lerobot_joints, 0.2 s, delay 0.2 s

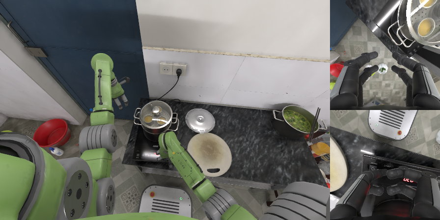R joints -41 -19 36 73 144 110 78, 332 21 827, 0 -1 -100, -30 95 -1, 0, tips 0 1 146, 18 11 108, -18 11 108, -18 -11 108. L joints 15 -1 75 35 65 -150 94, 521 306 1064, -5 -6 -100, -69 -72 7, 31, tips 18 24 147, 18 -24 147, -18 -23 146, -18 24 147. Torso joints 835. Base. Camera 102 9 1670, 56 7 -83, 12 -99 0
{"right_j1.pos": -41.3, "right_j2.pos": -19.3, "right_j3.pos": 36.4, "right_j4.pos": 73.2, "right_j5.pos": 144.0, "right_j6.pos": 110.3, "right_j7.pos": 77.9, "right_grip.pos": 0, "right_thumb_x.pos": 0.0, "right_thumb_y.pos": 0.7, "right_thumb_z.pos": 145.7, "right_index_x.pos": 18.4, "right_index_y.pos": 11.1, "right_index_z.pos": 108.0, "right_middle_x.pos": -18.4, "right_middle_y.pos": 11.1, "right_middle_z.pos": 108.2, "right_ring_x.pos": -18.4, "right_ring_y.pos": -11.3, "right_ring_z.pos": 108.0, "left_j1.pos": 15.3, "left_j2.pos": -0.6, "left_j3.pos": 75.3, "left_j4.pos": 35.5, "left_j5.pos": 64.7, "left_j6.pos": -150.1, "left_j7.pos": 93.7, "left_grip.pos": 25, "left_thumb_x.pos": 18.0, "left_thumb_y.pos": 23.5, "left_thumb_z.pos": 146.7, "left_index_x.pos": 18.4, "left_index_y.pos": -23.6, "left_index_z.pos": 146.8, "left_middle_x.pos": -18.4, "left_middle_y.pos": -23.4, "left_middle_z.pos": 146.4, "left_ring_x.pos": -18.4, "left_ring_y.pos": 24.2, "left_ring_z.pos": 146.9, "t1.pos": 835.4, "forward.pos": 0.0, "left.pos": 0.0, "turn_left.pos": 0.0}

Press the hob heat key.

{"right_j1.pos": -41.2, "right_j2.pos": -19.8, "right_j3.pos": 37.4, "right_j4.pos": 73.8, "right_j5.pos": 143.3, "right_j6.pos": 111.9, "right_j7.pos": 76.9, "right_grip.pos": 0, "right_thumb_x.pos": 0.1, "right_thumb_y.pos": -0.2, "right_thumb_z.pos": 147.7, "right_index_x.pos": 18.4, "right_index_y.pos": 10.9, "right_index_z.pos": 108.6, "right_middle_x.pos": -18.4, "right_middle_y.pos": 11.1, "right_middle_z.pos": 108.4, "right_ring_x.pos": -18.4, "right_ring_y.pos": -11.4, "right_ring_z.pos": 108.4, "left_j1.pos": 15.3, "left_j2.pos": -0.5, "left_j3.pos": 75.4, "left_j4.pos": 35.3, "left_j5.pos": 64.8, "left_j6.pos": -150.2, "left_j7.pos": 93.8, "left_grip.pos": 25, "left_thumb_x.pos": 18.0, "left_thumb_y.pos": 23.4, "left_thumb_z.pos": 146.7, "left_index_x.pos": 18.4, "left_index_y.pos": -23.9, "left_index_z.pos": 146.9, "left_middle_x.pos": -18.4, "left_middle_y.pos": -23.7, "left_middle_z.pos": 146.5, "left_ring_x.pos": -18.4, "left_ring_y.pos": 24.6, "left_ring_z.pos": 146.5, "t1.pos": 834.7, "forward.pos": 0.0, "left.pos": 0.0, "turn_left.pos": 0.0}
